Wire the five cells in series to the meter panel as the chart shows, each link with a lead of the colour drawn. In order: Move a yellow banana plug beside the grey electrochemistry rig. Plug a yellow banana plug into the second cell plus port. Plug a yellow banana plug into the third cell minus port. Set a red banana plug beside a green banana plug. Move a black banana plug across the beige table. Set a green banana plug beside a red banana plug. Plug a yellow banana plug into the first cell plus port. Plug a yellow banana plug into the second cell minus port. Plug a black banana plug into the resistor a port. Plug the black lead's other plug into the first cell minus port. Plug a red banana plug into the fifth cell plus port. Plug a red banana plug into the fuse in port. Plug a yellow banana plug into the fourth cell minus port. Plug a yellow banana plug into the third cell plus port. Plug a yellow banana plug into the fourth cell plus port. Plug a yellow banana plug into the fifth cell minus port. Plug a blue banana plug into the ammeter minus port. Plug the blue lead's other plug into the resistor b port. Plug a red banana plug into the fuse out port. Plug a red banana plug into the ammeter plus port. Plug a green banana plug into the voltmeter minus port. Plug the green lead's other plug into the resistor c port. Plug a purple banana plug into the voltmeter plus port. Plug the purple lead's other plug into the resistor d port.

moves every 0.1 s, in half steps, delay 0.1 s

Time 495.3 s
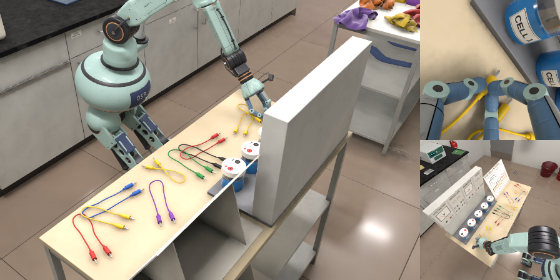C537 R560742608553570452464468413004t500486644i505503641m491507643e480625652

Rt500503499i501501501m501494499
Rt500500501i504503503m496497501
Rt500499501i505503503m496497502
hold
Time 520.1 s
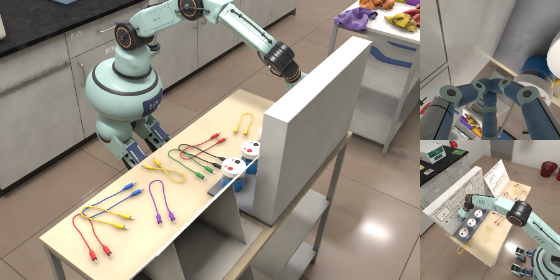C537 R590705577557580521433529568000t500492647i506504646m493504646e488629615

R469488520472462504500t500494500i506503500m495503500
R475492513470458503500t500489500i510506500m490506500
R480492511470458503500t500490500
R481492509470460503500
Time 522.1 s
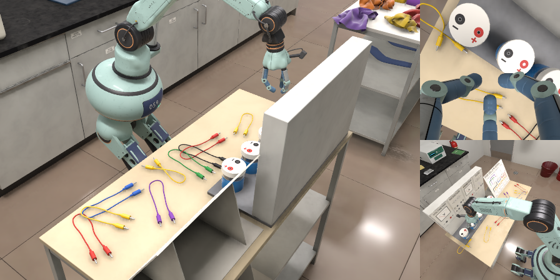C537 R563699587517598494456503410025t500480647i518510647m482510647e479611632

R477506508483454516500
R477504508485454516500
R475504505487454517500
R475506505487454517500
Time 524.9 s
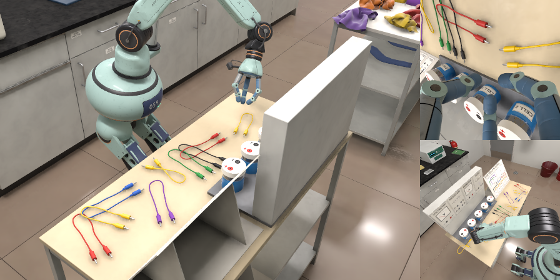C537 R533715589478578441579550536025t500480647i518510647m482510647e483611642

R490520497500462535500
R490522497500462535500
R490522499500462534500
R490520499501466532500
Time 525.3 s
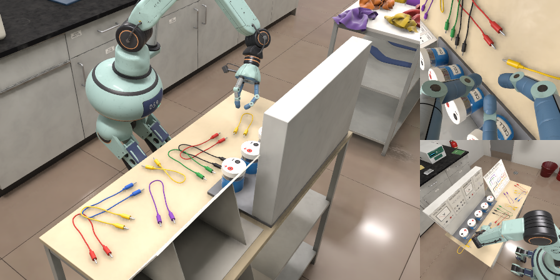C537 R531720588476572434550567555025t500480647i518510647m482510647e486613642

R490518497500470529500
R492514498499476525500
R494508498499484516500
R496504499
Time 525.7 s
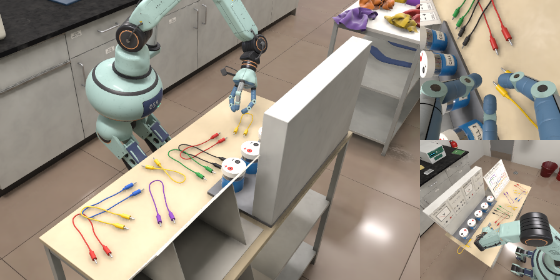C537 R529723588477567429523574563025t500480647i518510647m482510647e488615643

hold
hold
R499512496
R499526489
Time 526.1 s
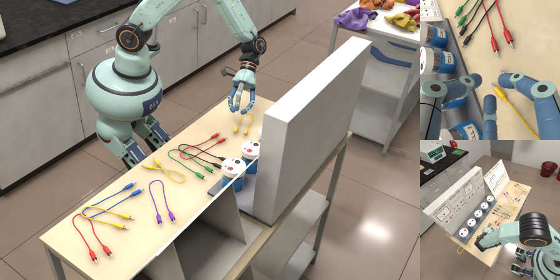C537 R529723588477566429521575563025t500480647i518510647m482510647e489616642

R498546485
R497560482502498501500
R498554485
R499536489
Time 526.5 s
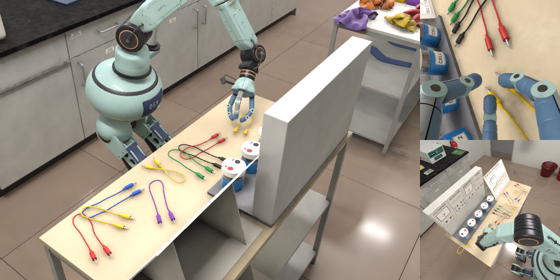C537 R528734584477567429520574564025t500480647i518510647m482510647e494622639

R499518496
hold
hold
hold
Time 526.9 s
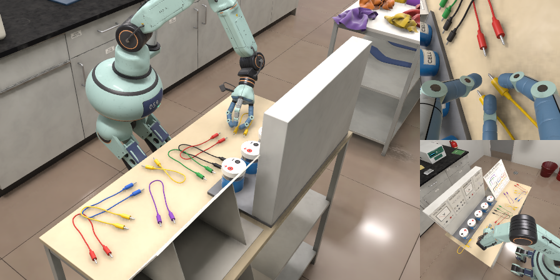C537 R528737583477567429520574564025t500480647i518510647m482510647e495623639

R498504501498500499500
R498508501498502499500
R499510502
R500510500
R500510500
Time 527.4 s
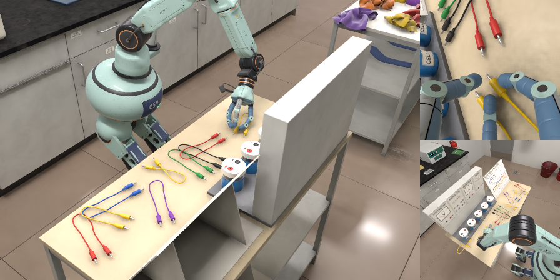C537 R528739584476566429521575563025t500480647i518510647m482510647e496625639

R498510499
R500508500
hold
R500504500
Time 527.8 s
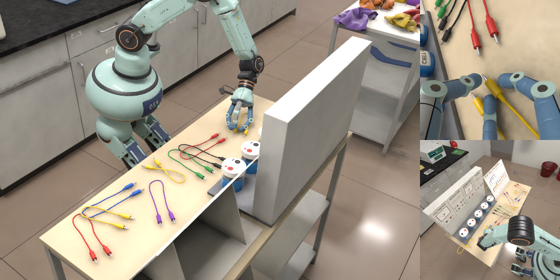C537 R528741584476566429521575563025t500480647i518510646m482510646e497626638

R500506500
R501506498
hold
R501504498
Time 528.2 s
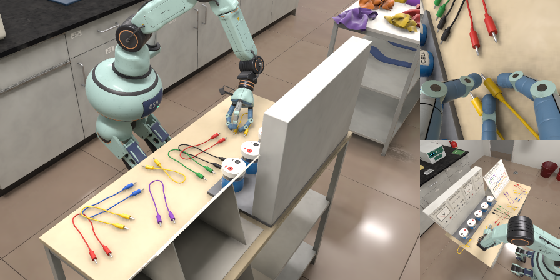C537 R528741584477566429521575563023t500480647i518508646m483508646e497626638

Ri500503501m499503501
hold
Ri500504501
Rm499504502
Ri500505501
Rt500504500i497501501m502501501
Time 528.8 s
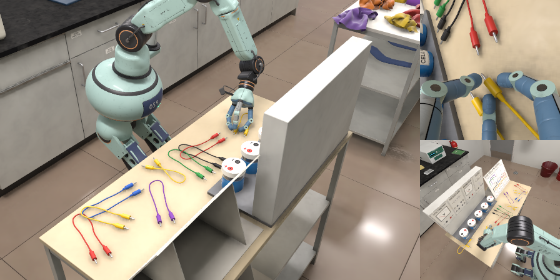C537 R528741584477566429521575563023t500480647i518508646m483509646e498626638

Rt500504499i496500499m503500499
Rt500507497i491497496m508497496
Rt500508496i490496495m510495495
hold
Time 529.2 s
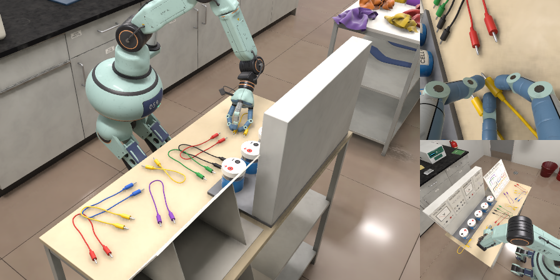C537 R528742583477566429521575563012t500487644i512506644m487506644e498626638

Rt500501500i496499499m504499499
Rt500501500i494499498m506499498
Ri494499498m506499498
hold
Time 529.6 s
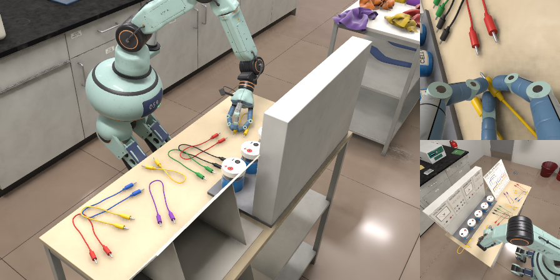C537 R528742583477566429521575563008t500490643i512505644m488505645e498626638

hold
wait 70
R502488499501502498500
R503472497502504494500
R501464496506512494500
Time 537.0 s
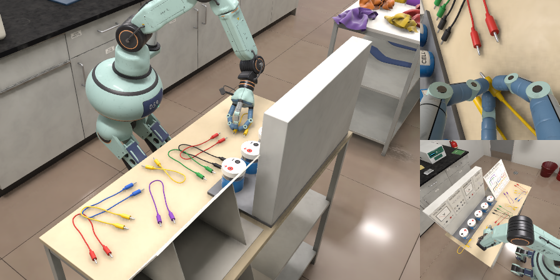C537 R529739583477567430523574563008t500490643i512505644m488505645e496624638

R499466496512518495500
R506470494516522495500
R511470491519524491500
R511472491522524490500
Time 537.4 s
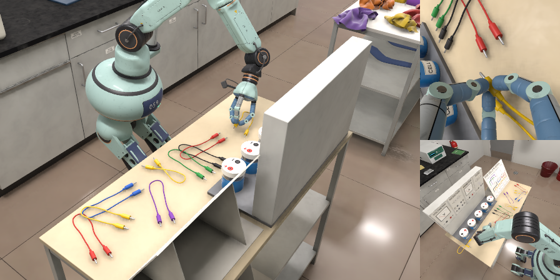C537 R530732582470576442537565566008t500490643i512505644m488505645e492621636

R511474491524522491500
R512474493524520489500
R512474493525518487500
R513472491524516484500
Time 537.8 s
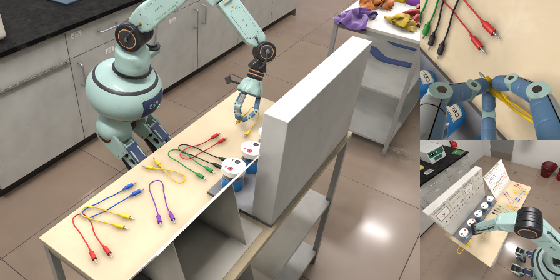C537 R532727581470587461552549570008t500490643i512505644m488505645e488618633

R516474490524516484500
R517476491526514483500
R519476491527512481500
R519478491525512480500
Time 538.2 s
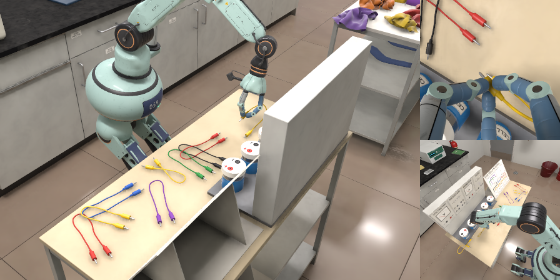C537 R536722580479596481565528571008t500490643i512505644m488505645e484617629

R517480493525510480500
R517482493525508480500
R517482491525508478500
R516484488525508478500
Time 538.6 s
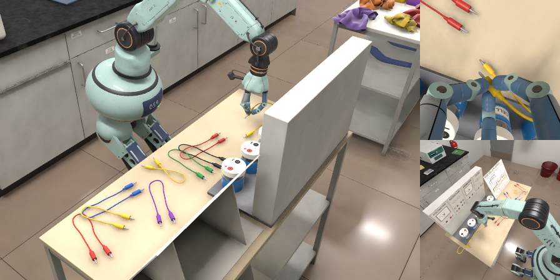C537 R540718579493600500572505569008t500490643i512505644m488505645e481616624

R514484488523508478500
R514486490522506475500
R516486490522506475500
R517486491522506475500
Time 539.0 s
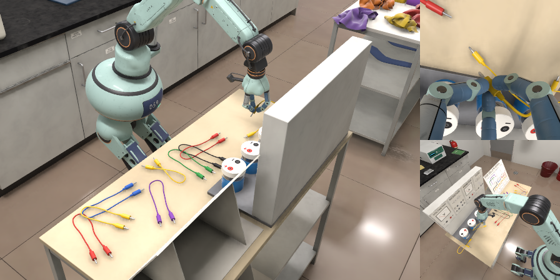C537 R544714577511598517574481564008t500490643i512505644m488505645e478617619

R519486491521506473500
R519490491521504473500
R517492491521504473500
R518492489519506472500
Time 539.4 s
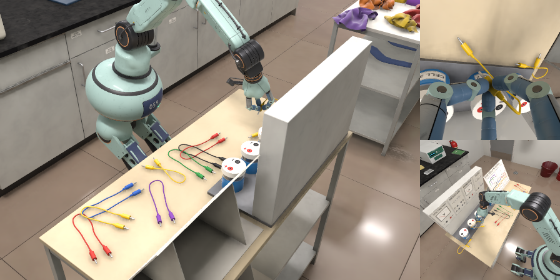C537 R549712576530590531570457556008t500490643i512505644m488505644e476619614

R520490489515506471500
R522492490514506473500
R519494491514506475500
R515496492510506480500
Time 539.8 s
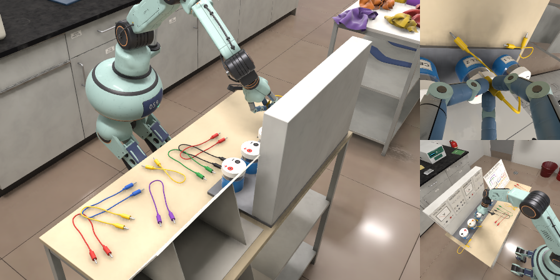C537 R554710574549579538562438548008t500490643i512505644m488505644e475621610

R508498494506504487500
R505500497
R502500499501500496500
R500500500501500498500
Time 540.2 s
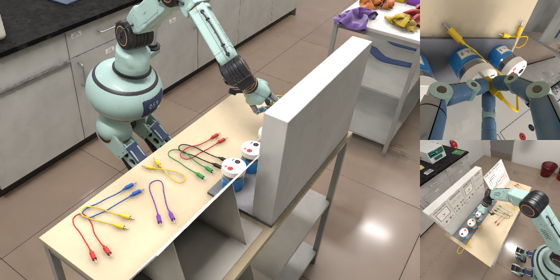C537 R556709573554574539559433545008t500490643i512505644m488505644e475622609

hold
hold
hold
R504500499502500499500
R507502498503500497500
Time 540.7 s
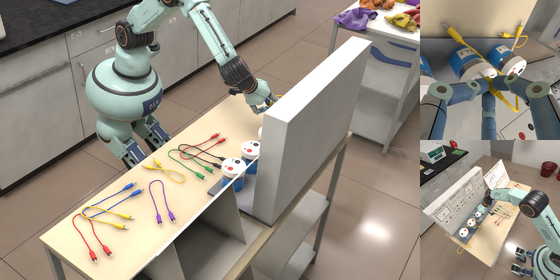C537 R556709573555574540559433545008t500490643i512505644m488505644e475622609

R512502493504500495500
R517500491504500493500
R520500489505500491500
R522502488505500491500
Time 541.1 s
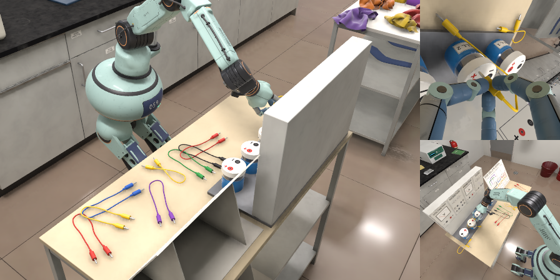C537 R559709571558570542555429543008t500490643i512505644m488505644e476625606

R522502488
R522504488
R521504487
R516506488
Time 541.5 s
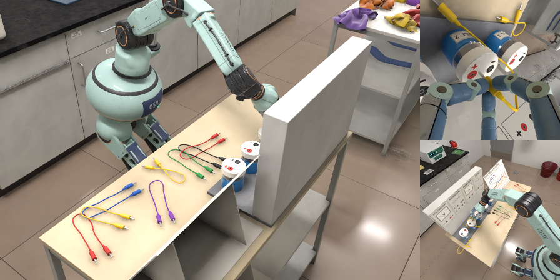C537 R564710568559568543554427542008t500490643i512505644m488505644e479630604

R511504491
R508502494
R505500497
hold
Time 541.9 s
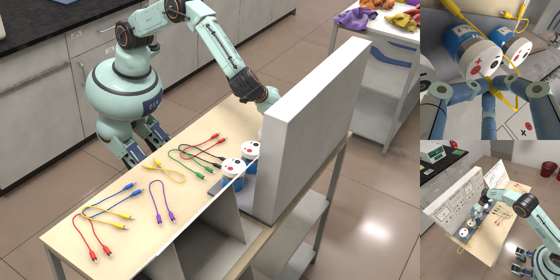C537 R566711567559568543554427542008t500490643i512505644m488505644e480632603

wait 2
R500502500
hold
R500504500
R498504499
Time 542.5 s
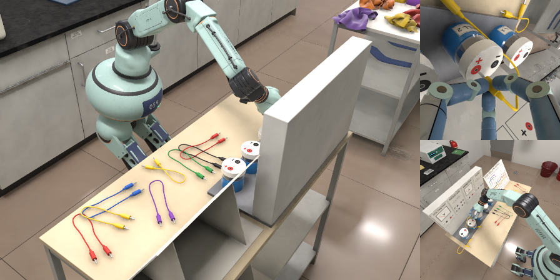C537 R566711567559568543554427542008t500490643i512505644m488505644e480632602

R498506499
R498506499
R499504498
R499504498
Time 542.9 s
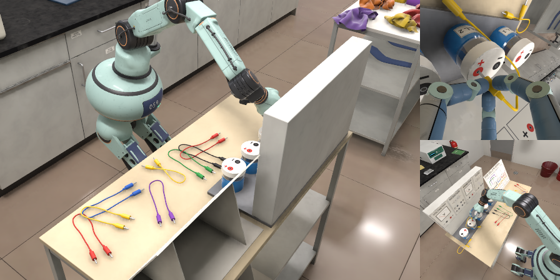C537 R566712567559568543554427542008t500490643i512505644m488505644e480633602

R501504498
R500504500
R500504500
R500506500
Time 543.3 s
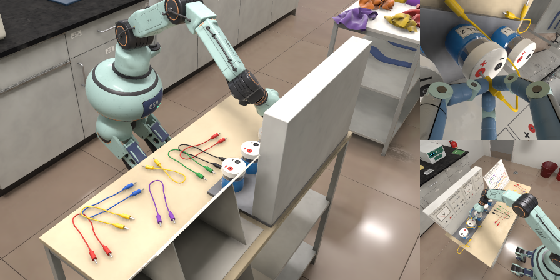C537 R566713567559568543554427542008t500490643i512505644m488505644e480633602

R500500500
hold
hold
hold
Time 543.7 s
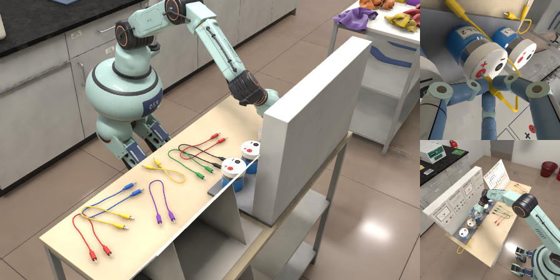C537 R566713567559568543554427542008t500490643i512505644m488505644e480633602

hold
hold
hold
hold
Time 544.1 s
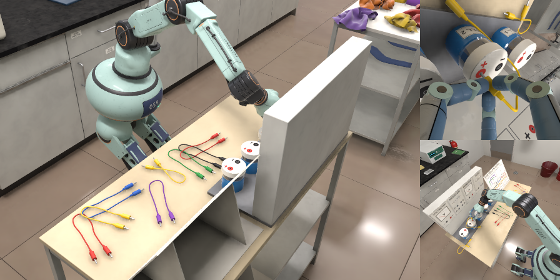C537 R566713567559568543554427542008t500490643i512505644m488505644e480633602

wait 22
R499502502
R499504502
R500506500
R501508498
hold
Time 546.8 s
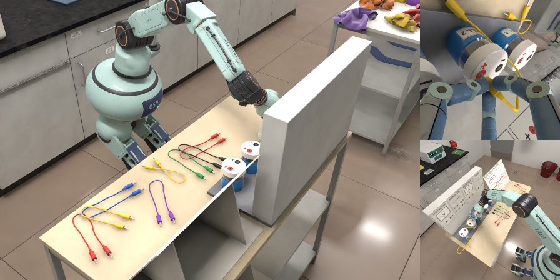C537 R566714567560568543554427542008t500490643i512505644m488505644e480634602

R500506500
R500508500
R500510500
R500508500
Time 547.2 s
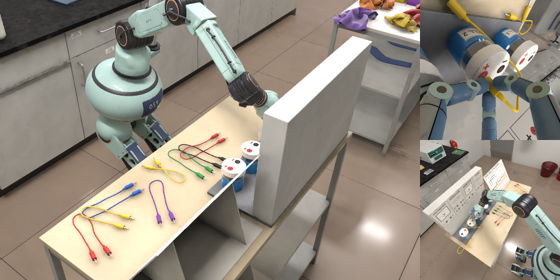C537 R566715567560568543554427542008t500490643i512505644m488505645e480634601

R499508502
R501508502
R502508501
R502508501i495498498
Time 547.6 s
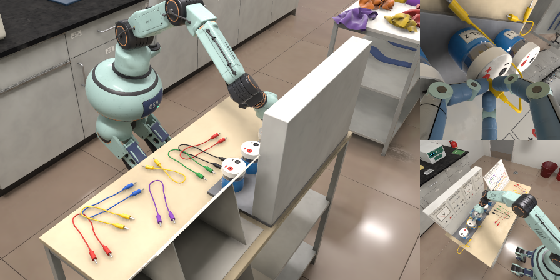C537 R566716567560568543554427542007t500490643i511506644m489505644e480634601

R502508501
hold
R500500500
R502500501
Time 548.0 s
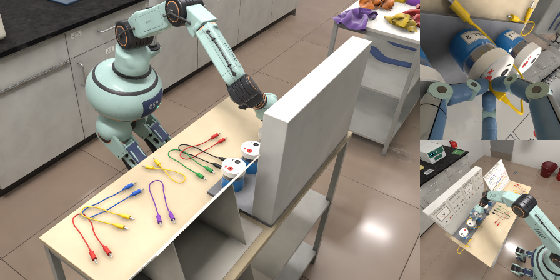C537 R565716567559568543554427542006t500490643i511505644m489505644e480635601

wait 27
Rt500498501i498501499m502501499
Rt500493502i503503501m497503501
Rt500491503i506505502m494505502
Rt500491503i507506503m494506503
Rt500490504m494505503
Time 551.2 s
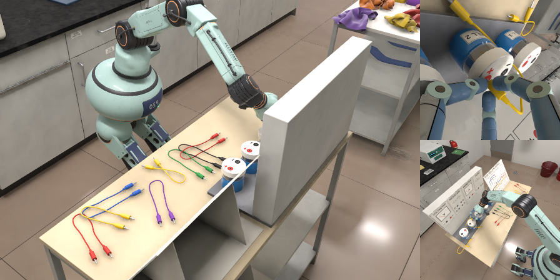C537 R566716567560568543554427542014t500487644i514507645m486507645e480635601

R500502500t500489504m498502501
R502500501t500488504i501500500
R504496501t500487505
R504496501t500487505i499500500
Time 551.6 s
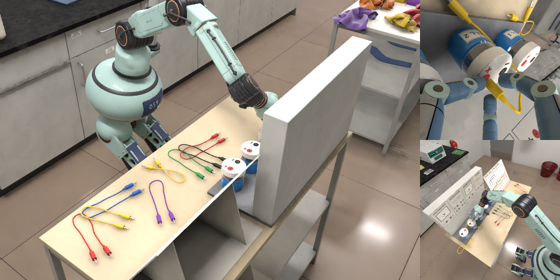C537 R566715567560568543554427542022t500484645i518510647m483510647e480634602

R506496502t500488504
R506498502
R506500502
hold
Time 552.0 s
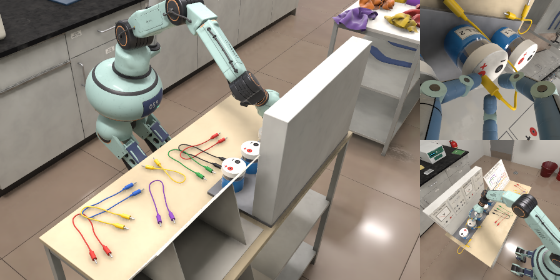C537 R567714567559568543554427542025t500478647i517510647m483510647e481634602

Rt500494502
Rt500495502
Rt500496502
hold
Rt500497501
hold
R502502501497500503500t500497501
R502502501496500507500t500498501
